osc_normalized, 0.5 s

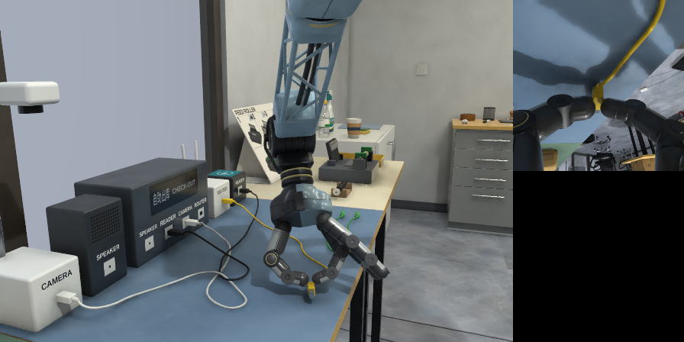R 588 -42 26, -14 47 -87, -99 -4 14, 5, tips 0 -16 158, 30 118 163, 0 12 160, -30 118 163. Camera 603 678 382, 11 -97 -21, -99 -11 -1

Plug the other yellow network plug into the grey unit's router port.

[0.035, 0.149, -0.012, 0.000, 0.000, 0.000, 1.00, 0.000, 0.000, 0.000, 0.000, 0.000, 0.000, 0.000, 0.000, 0.000, 0.000, 0.000, 0.000]
